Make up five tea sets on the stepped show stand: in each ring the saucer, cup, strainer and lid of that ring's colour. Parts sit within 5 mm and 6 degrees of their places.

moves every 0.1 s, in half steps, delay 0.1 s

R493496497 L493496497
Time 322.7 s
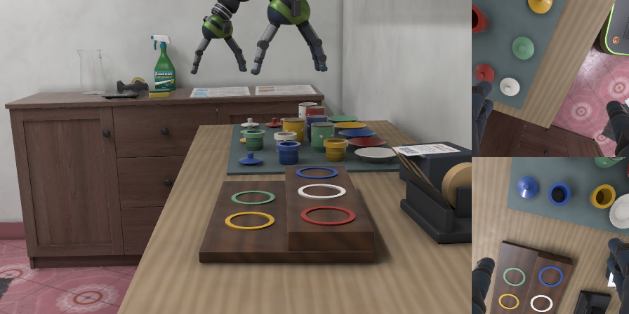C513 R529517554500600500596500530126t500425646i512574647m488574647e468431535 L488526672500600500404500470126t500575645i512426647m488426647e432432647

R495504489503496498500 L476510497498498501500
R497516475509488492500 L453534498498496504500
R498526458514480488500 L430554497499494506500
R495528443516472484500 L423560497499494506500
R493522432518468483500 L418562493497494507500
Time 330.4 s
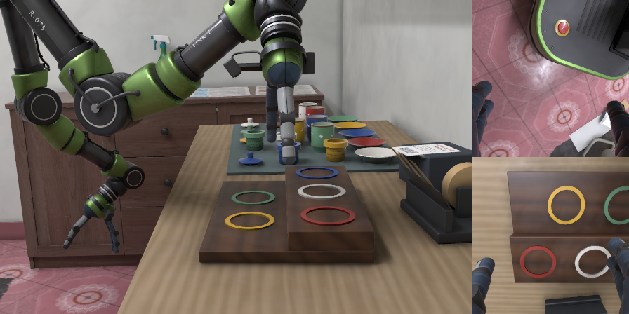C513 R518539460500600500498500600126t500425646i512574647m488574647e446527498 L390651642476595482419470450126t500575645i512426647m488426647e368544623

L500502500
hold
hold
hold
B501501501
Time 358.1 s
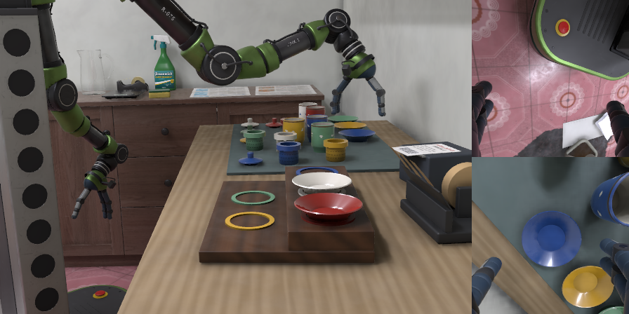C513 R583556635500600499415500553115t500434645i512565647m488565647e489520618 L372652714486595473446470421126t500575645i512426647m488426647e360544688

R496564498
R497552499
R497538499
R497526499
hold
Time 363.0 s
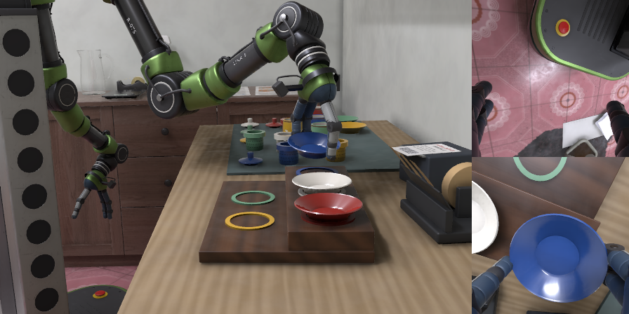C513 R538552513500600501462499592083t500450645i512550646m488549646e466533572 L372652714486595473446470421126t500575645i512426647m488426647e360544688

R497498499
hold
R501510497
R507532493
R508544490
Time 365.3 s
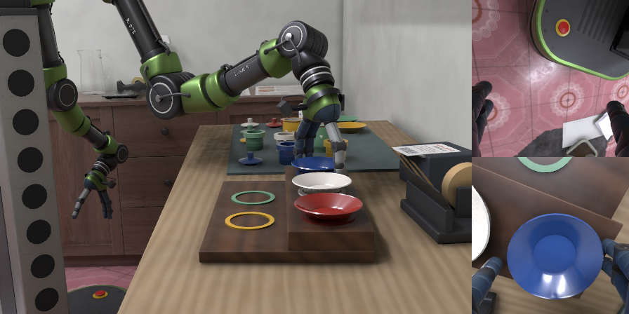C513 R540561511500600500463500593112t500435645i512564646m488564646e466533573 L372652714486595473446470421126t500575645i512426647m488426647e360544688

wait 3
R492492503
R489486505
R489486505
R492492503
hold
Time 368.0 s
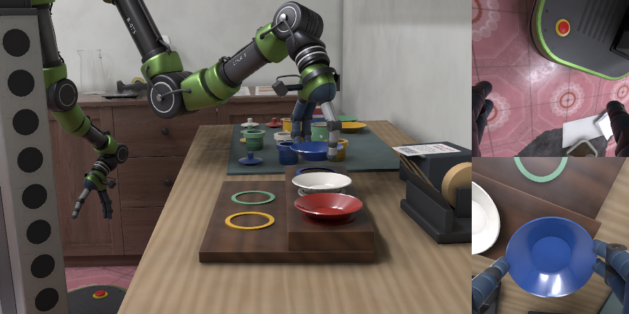C513 R538552513500600500463500593090t500446645i512553647m488553646e466533572 L372652714486595473446470421126t500575645i512426647m488426647e360544688

Ri500490501
R498508501
R498526501t500515500i500489500m500487500
R498538501t500516500i500487500m500486500
R498534501t500517500
R497524499
R497514499t500516500
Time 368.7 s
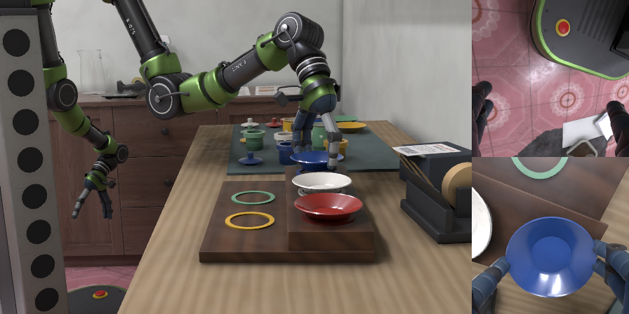C513 R538558513500600500462500593090t500446645i512553647m488553646e465534573 L372652714486595473446470421126t500575645i512426647m488426647e360544688

R497508499i500488500
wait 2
Rt500515501i500489501m500488501
hold
Rt500507501i500495501m500494501
Rt500500499i500499500m500499500
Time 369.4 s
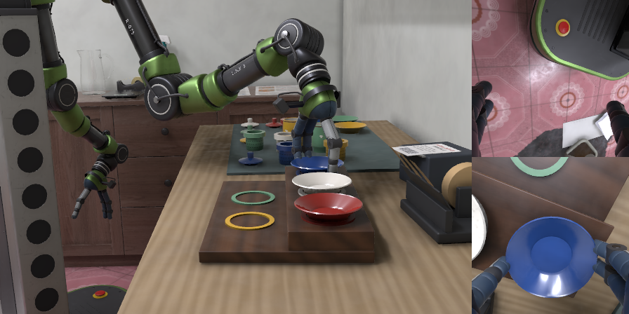C513 R539560513500600500463500593089t500446645i512553646m488553646e464534574 L372652714486595473446470421126t500575645i512426647m488426647e360544688

Rt500499500i500501500m500501500
Rt500498500i500503500m500503500
Rt500497500i500504500m500504500
Rt500493500i500507500m500507500
Rt500490500i500510500m500510500
hold
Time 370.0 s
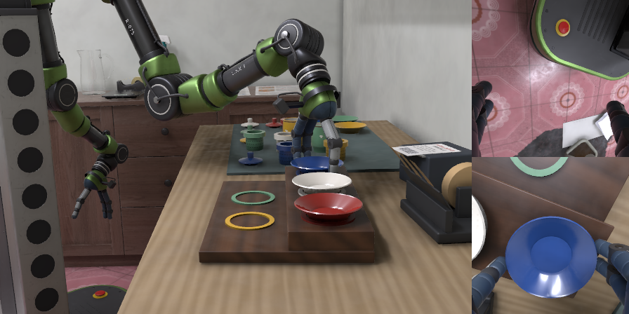C513 R538560513500600500463500593097t500443645i512556647m488556647e464534574 L372652714486595473446470421126t500575645i512426647m488426647e360544688

Rt500496500i500504500m500504500
hold
R498486504502498499500
R500466510
R506448530500492500500
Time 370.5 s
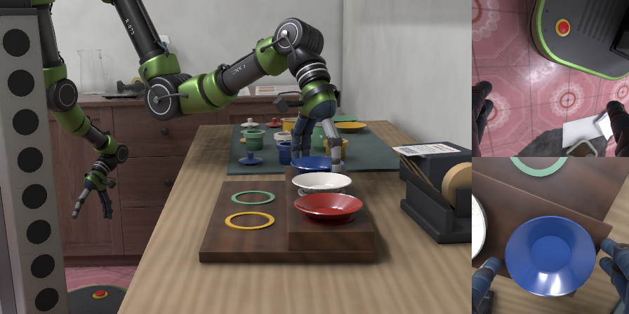C513 R539559513500600500462500592115t500433645i512565647m488565647e464534574 L372652714486595473446470421126t500575645i512426647m488426647e360544688

R515442558500486500500
R524446585500480500500
R529458606500474500500
R534472620500472500500
R534486627501470502500
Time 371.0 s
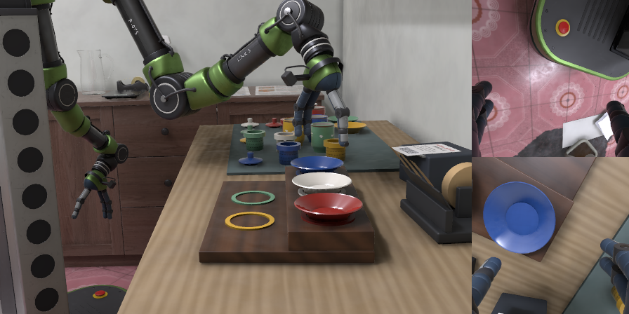C513 R543548529500600500450500587115t500433645i512565647m488565647e467534577 L372652714486595473446470421126t500575645i512426647m488426647e360544688

R535492626503470501500
R535498626503470501500
R535500626502470499500
R535502629502470499500
R535502629502470499500
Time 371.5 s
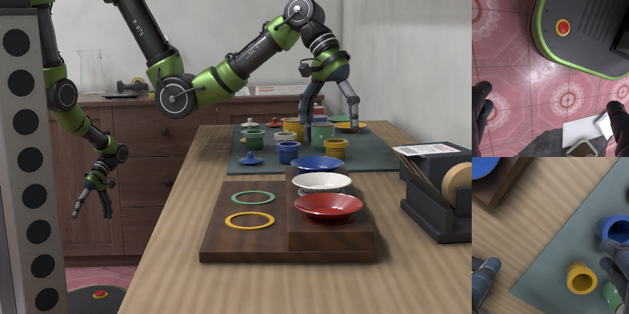C513 R551547555500600500433500574115t500433645i512565647m488565647e467535587 L372652714486595473446470421126t500575645i512426647m488426647e360544688

R536502628502468499500
R535502626502468499500
R535502626502470499500
R535500626500470500500
R536500628500470500500
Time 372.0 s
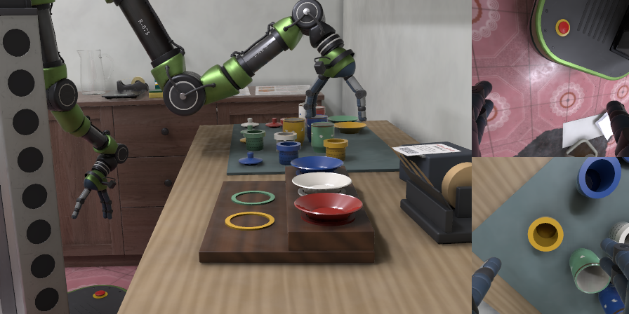C513 R560548587500600500416500554115t500433645i512565647m488565647e470535596 L372652714486595473446470421126t500575645i512426647m488426647e360544688

R536500628502470499500
R536502628502470499500
R535502626502470499500
R535502626502470499500
R535500626502470499500
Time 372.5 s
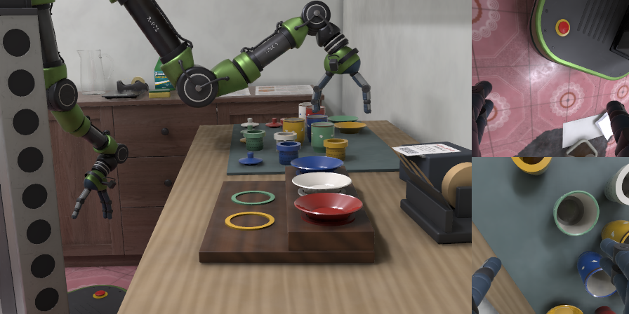C513 R569549615500600500406500533115t500433645i512565647m488565647e475532605 L372652714486595473446470421126t500575645i512426647m488426647e360544688

R535500626502470499500
R536500628502468499500
R536502628502468499500
R534500624502470499500
R534500620502472499500
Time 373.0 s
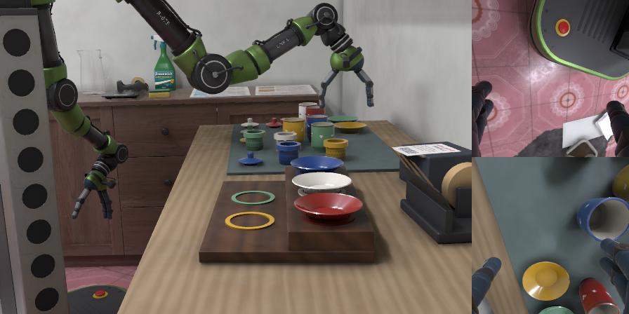C513 R577550644499600500400499510115t500433645i512565647m488565647e483525616 L372652714486595473446470421126t500575645i512426647m488426647e360544688

R529500606502476499500
R525500590501478497500
R516500562501484497500
R508498533
hold
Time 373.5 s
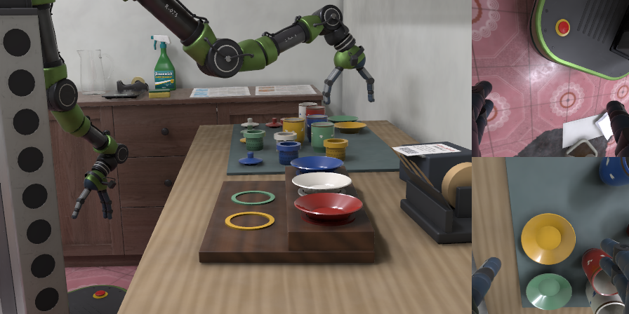C513 R583550665500600500400500493115t500433645i512565647m488565647e489516626 L372652714486595473446470421126t500575645i512426647m488426647e360544688

hold
hold
hold
hold
R499524498
R501550497
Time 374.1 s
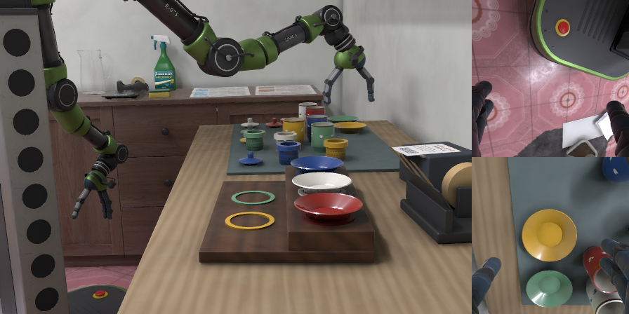C513 R583550665500600500400500492115t500433645i512565647m488565647e490515627 L372652714486595473446470421126t500575645i512426647m488426647e360544688

R502570496
R502572496
R501564497
R499554498
R499538498
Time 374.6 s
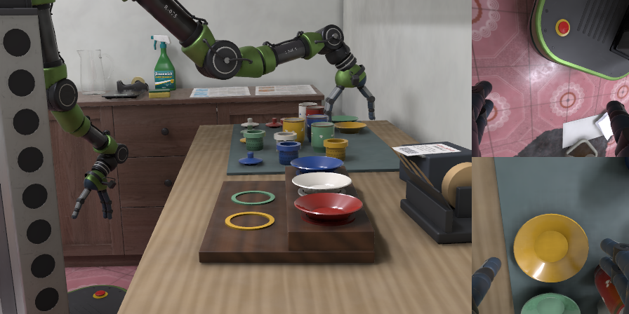C513 R584565665500600500400500492115t500433645i512565647m488565647e488517626 L372652714486595473446470421126t500575645i512426647m488426647e360544688

R497526499
R499512498
hold
hold
R497498499
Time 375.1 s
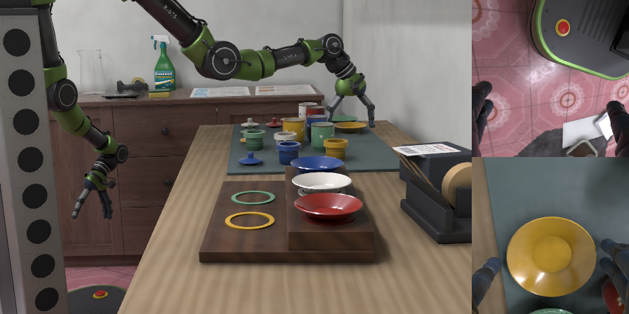C513 R584570665500600500400500492115t500433645i512565647m488565647e488517626 L372652714486595473446470421126t500575645i512426647m488426647e360544688

hold
Rt500505500i500496500m500496500
Rt500513500i500488500m500488500
Rt500513500m500488500
Rt500504500i500494500m500495500
Rt500505500i500497500m500497500
Rt500511501i500493501m500493501
Rt500517501i500488501m500488501
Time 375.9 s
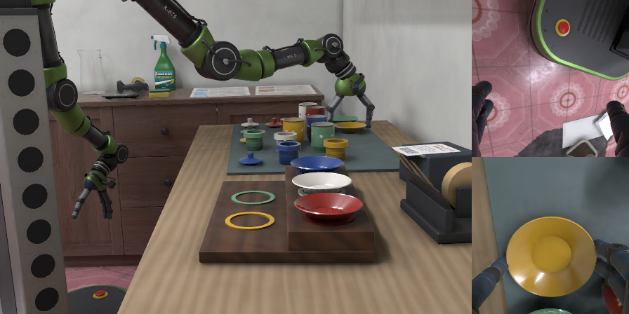C513 R584570665500600500400500492093t500445645i512555647m488555647e488518626 L372652714486595473446470421126t500575645i512426647m488426647e360544688

Ri500488501m500487501
R499494498t500517499i500486500m500485500
R498474497
R495450493500502500500
R491424480500506500500t500517500
R484408462500510500500t500516500m500487500
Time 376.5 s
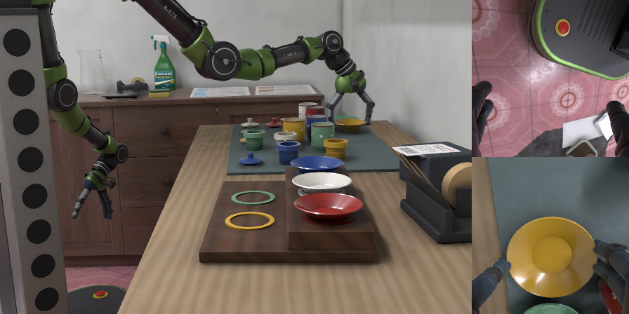C513 R584566664500600500400500493090t500447645i512553647m488553647e488518626 L372652714486595473446470421126t500575645i512426647m488426647e360544688

R473406436500516500500t500515501i500488501m500488501
R462418412501522502500i500489501m500489501
R453438392499528503500t500514501
R449458382499532503500t500515500m500488500
R447476376498534501500t500516500i500487500m500486500
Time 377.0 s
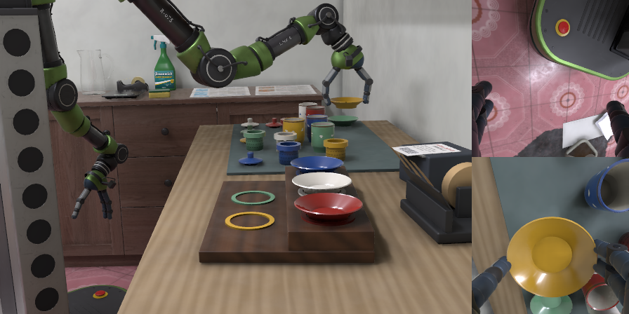C513 R579550652501600501400501504090t500447645i512554647m488554647e485522620 L372652714486595473446470421126t500575645i512426647m488426647e360544688

R445488373498534501500t500517500
R444496371498534501500
R445500373499534503500
R446500372499536503500t500516500m500487501
R446500372498536501500
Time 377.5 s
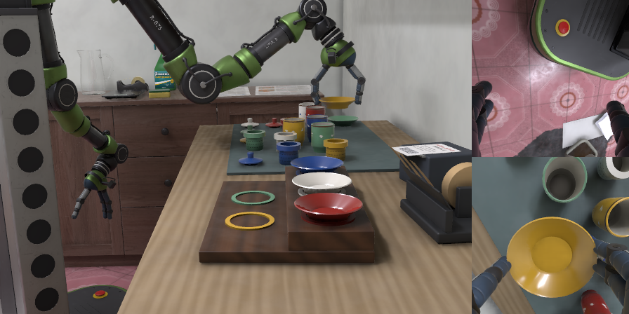C513 R566545622501600501405500531089t500447645i512553646m488553646e476531609 L372652714486595473446470421126t500575645i512426647m488426647e360544688

R446500372498534501500
R444502371498534501500
R445500373498534501500
R445500373498534501500
R446500375498534501500
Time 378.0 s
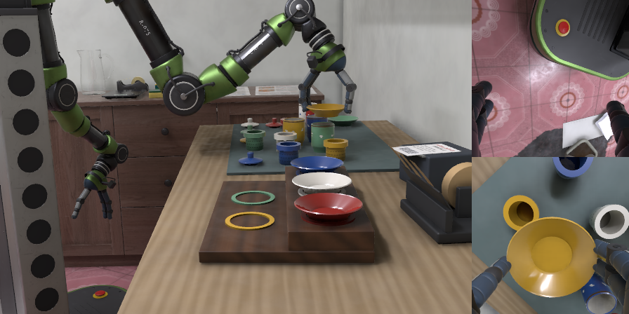C513 R555546593500600501417500555090t500447645i512553646m488553647e467536599 L372652714486595473446470421126t500575645i512426647m488426647e360544688

R445500373498534501500
R447500374500534500500
R446500375500534500500
R446500375498534501500
R445498373498534501500
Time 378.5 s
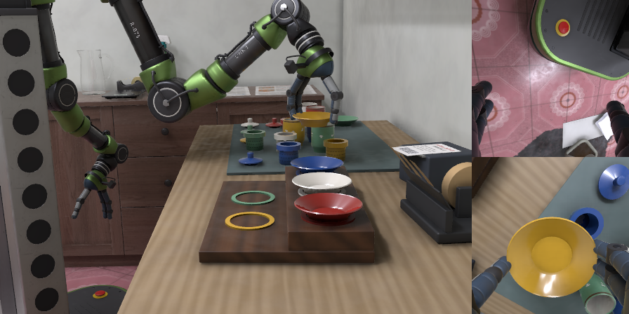C513 R544546565500600501434499575089t500447645i512553646m488553647e461538591 L372652714486595473446470421126t500575645i512426647m488426647e360544688

R445498373498534501500
R446500375498534501500
R446500375498534501500
R446500375500534500500
R446498375499534498500
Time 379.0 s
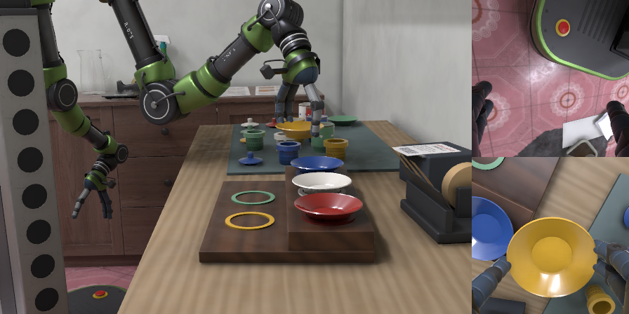C513 R532547537500600501456499590089t500447645i512553646m488553647e459538583 L372652714486595473446470421126t500575645i512426647m488426647e360544688

R446498375497534499500
R446498375498534501500
R446498375498534501500
R445500373498534501500
R443502374497534499500
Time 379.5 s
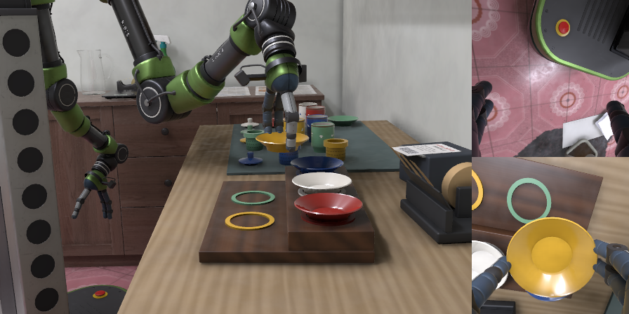C513 R521547508500600501481499598089t500447645i512553646m488553647e460535572 L372652714486595473446470421126t500575645i512426647m488426647e360544688

R444508376497534499500
R445516377497532499500
R450528384500530500500
R453540396500528500500
R465550424497522499500
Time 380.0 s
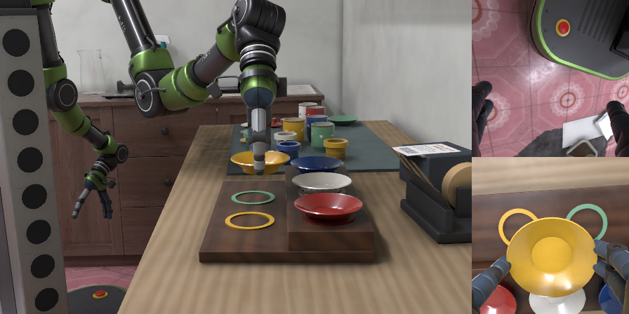C513 R509550480500600501507499600089t500447645i512553646m488553647e461530558 L372652714486595473446470421126t500575645i512426647m488426647e360544688

R477554453497514499500
R490540478
hold
hold
hold
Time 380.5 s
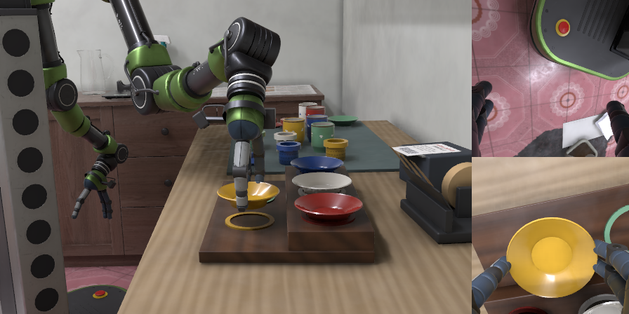C513 R505560469500600501517499598089t500447645i512553646m488553647e460528554 L372652714486595473446470421126t500575645i512426647m488426647e360544688

hold
R498516501
R500532500
R498538501
R500530500
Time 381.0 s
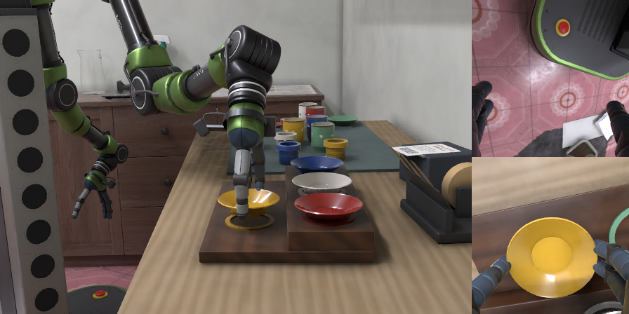C513 R505564469500600500517500599089t500447645i512553646m488553647e459528554 L372652714486595474446470421126t500575645i512426647m488426647e360544688

R498518501
R498510501
hold
hold
Rt500511501i500491501m500491501
Rt500504500i500497500m500497500
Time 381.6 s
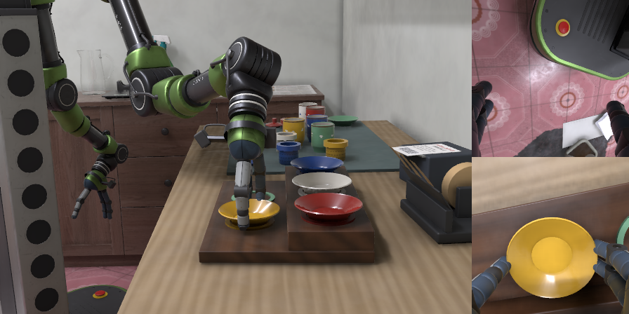C513 R505567469500600500517500599090t500447645i512553646m488554647e459529555 L372652714486595473446470421126t500575645i512426647m488426647e360544688

Rt500499500i500501500m500501500
Rt500498500i500502500m500502500
Rt500497500i500503500m500503500
Rt500496500i500504500m500504500
Rt500489500i500510500m500510500
Ri500508500m500508500
hold
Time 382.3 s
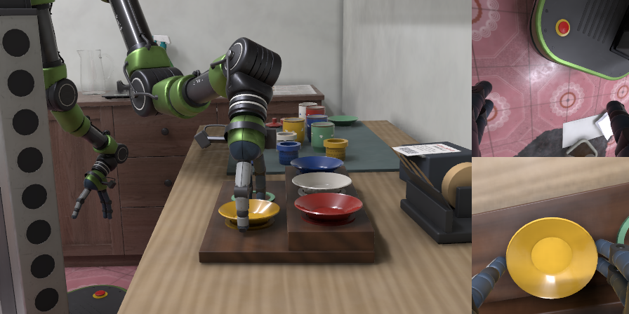C513 R505568469500600500517500599099t500442645i512558646m488558647e459529555 L372652714486595473446470421126t500575645i512426647m488426647e360544688

Rt500498500
R498496501
R500478507500498500500
R504458517500496500500
R513442540498490501500
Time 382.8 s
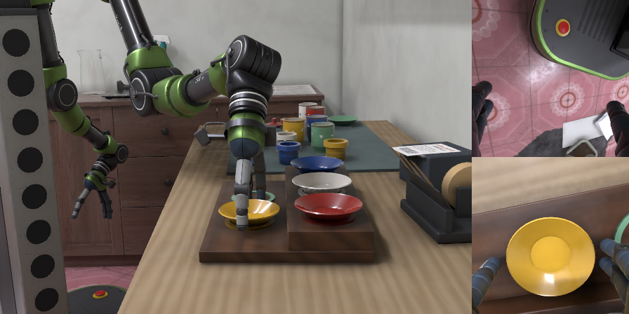C513 R505567470500600500517500599114t500434645i512565646m488565647e459529555 L372652714486595474446470421126t500575645i512426647m488426647e360544688

R522438567500482500500
R530446593500476500500
R537458611500472500500
R540472618500470500500
R540480623500468500500
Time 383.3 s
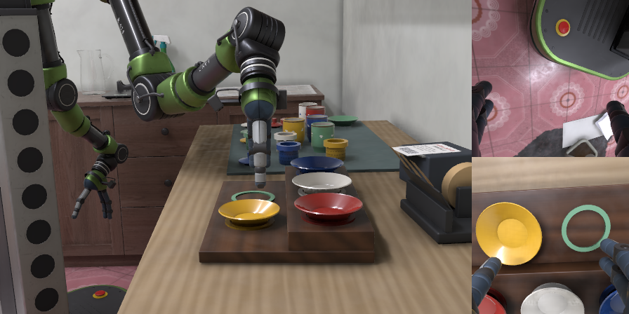C513 R511554488500600499501501600114t500434645i512565646m488565647e459533563 L372652714486595474446470421126t500575645i512426647m488426647e360544688

R540488623502466499500
R541492624503466501500
R541492624503468501500
R541494624503468501500
R540494623502468499500
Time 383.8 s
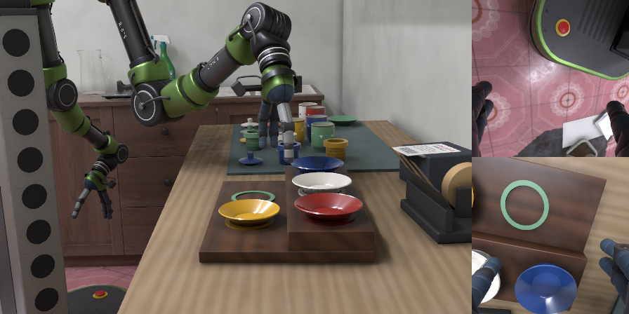C513 R520552512500600499478501598114t500434645i512565646m488565647e456538576 L372652714486595474446470421126t500575645i512426647m488426647e360544688

R542494622502466499500
R540494623502468499500
R540494623502468499500
R540494623501468502500
R541492624501466502500
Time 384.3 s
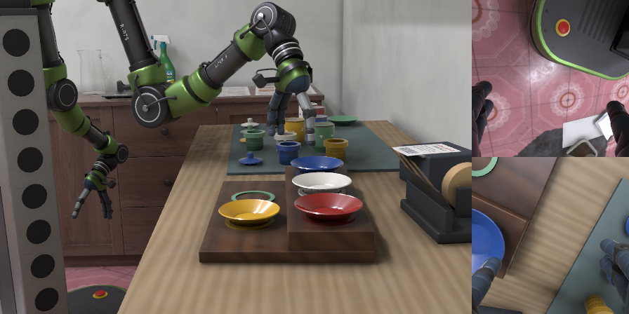C513 R530551543500600499452501588114t500434645i512565646m488565647e454540586 L372652714486595473446470421126t500575645i512426647m488426647e360544688

R541492624502466499500
R540494623502468499500
R540494623502468499500
R540494623503468501500
R543494623503466501500
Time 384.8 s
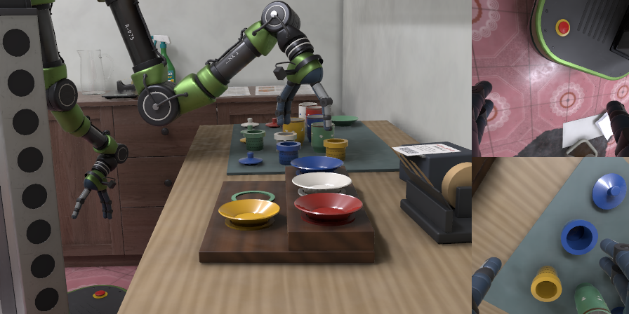C513 R540550571500600499431501573114t500434645i512565646m488565647e455540593 L372652714486595473446470421126t500575645i512426647m488426647e360544688

R542492622502468499500
R543492623502468499500
R540494623502468499500
R540492623502466499500
R540494623502466499500
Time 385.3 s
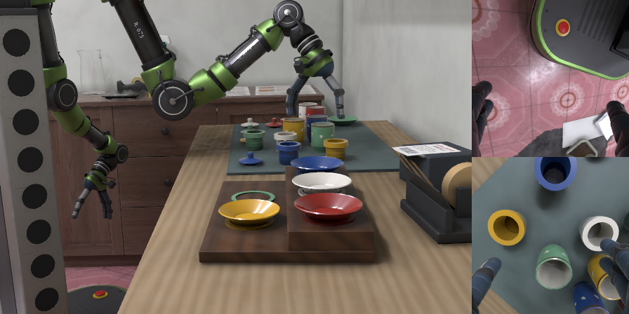C513 R550549599500600499415500553114t500434645i512565646m488565647e461539600 L372652714486595473446470421126t500575645i512426647m488426647e360544688

R541492624502468499500
R541494624502468499500
R540492623502468499500
R542492622502468499500
R542492622500468500500
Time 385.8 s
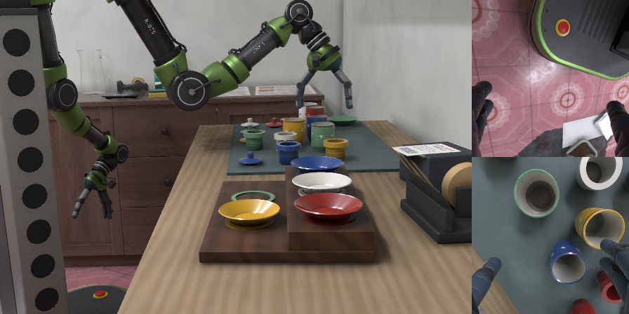C513 R559547626500600499405500530114t500434645i512565646m488565647e469534609 L372652714486595473446470421126t500575645i512426647m488426647e360544688

R542494622500466500500
R540494623502466499500
R541492624502466499500
R541492624502468499500
R542494622502468499500
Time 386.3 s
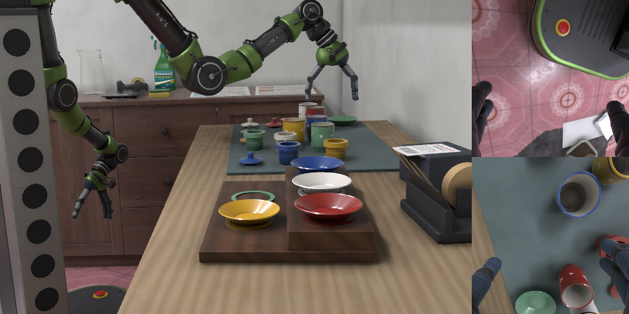C513 R569546654499600499400500505114t500434645i512565646m488565647e479526621 L372652714486595473446470421126t500575645i512426647m488426647e360544688

R542496622502468499500
R541500620502468499500
R540506618502468499500
R537514608502472499500
R527526586503478498500
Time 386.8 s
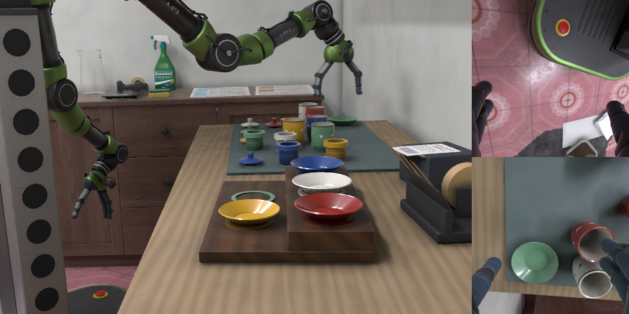C513 R578547682499600498402499480114t500434645i512565646m488565647e489513634 L372652714486595473446470421126t500575645i512426647m488426647e360544688

R519532560503484498500
R510526532
R505512511502496499500
hold
hold
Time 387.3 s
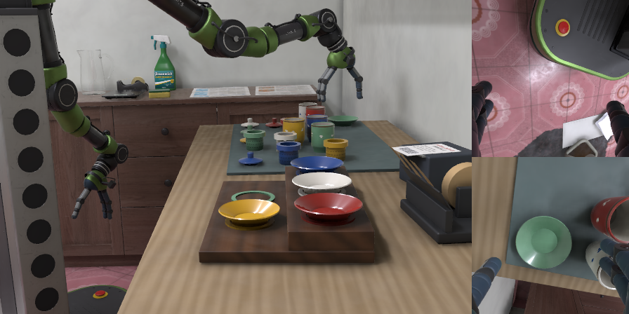C513 R582552692500600499404499471114t500434645i512565646m488565647e493504640 L372652714486595473446470421126t500575645i512426647m488426647e360544688

hold
hold
hold
R501498497
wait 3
B501501500
B505505497
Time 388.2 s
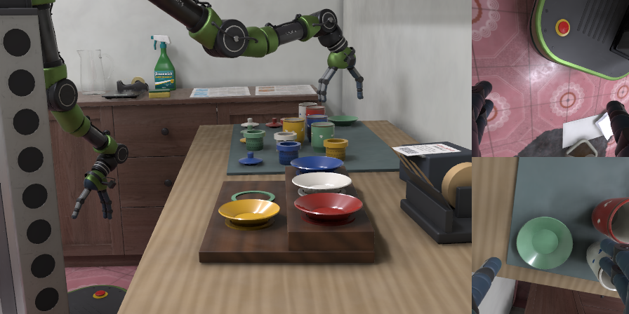C513 R582552692500600499404500471114t500434645i512565646m488565647e493504640 L372652714486595473446470421126t500575645i512426647m488426647e360544688

B511510494
B513511493
B508506496
hold
hold
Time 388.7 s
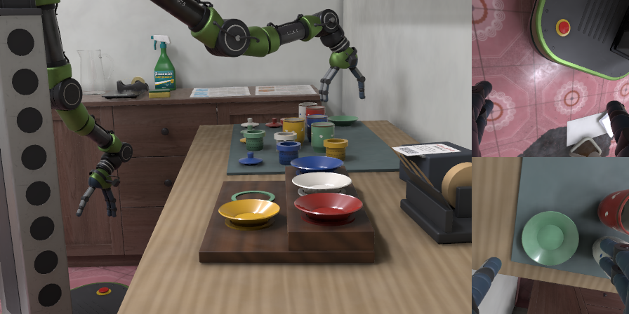C513 R584553695500600499404500472114t500434645i512565646m488565647e494504644 L374652720485595473445470422126t500575645i512426647m488426647e362544694

hold
R498500497
hold
hold
hold
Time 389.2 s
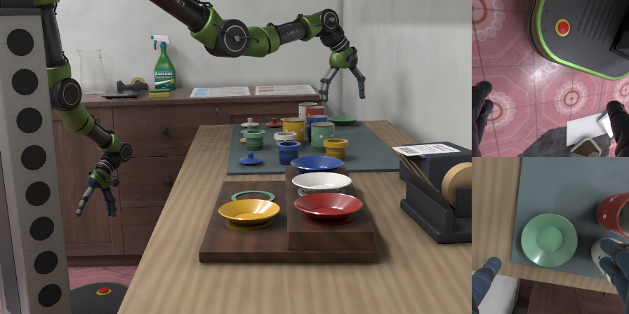C513 R584553694500600499404500472114t500434645i512565646m488565647e494504643 L374652719485595474445470422126t500575645i512426647m488426647e362544694

hold
hold
hold
hold
hold
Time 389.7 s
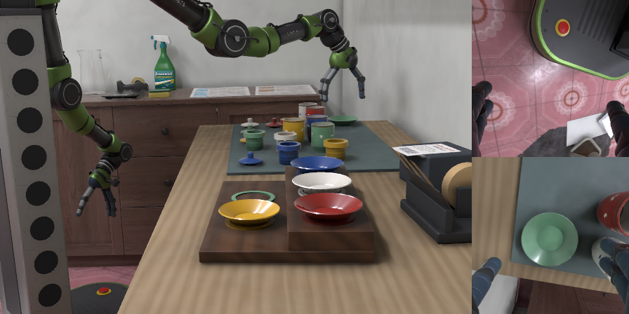C513 R584552694500600499404500472114t500434645i512565646m488565647e494504643 L374652719485595474445470422126t500575645i512426647m488426647e361544694

R498542501
R501582504502500499500
R499592503
R501568502
R499542498
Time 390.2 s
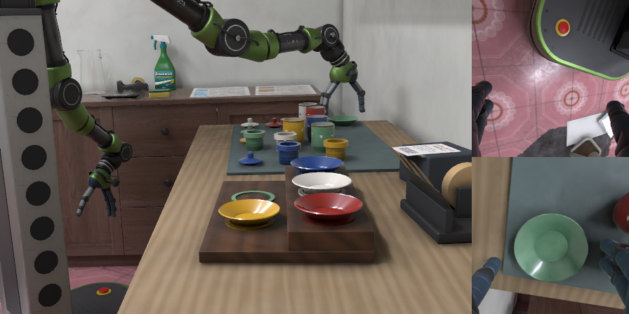C513 R584565695500600500404500472114t500434645i512565646m488565647e494504644 L374652720485595474445470422126t500575645i512426647m488426647e362544694

R496526498
R496514498
hold
hold
hold
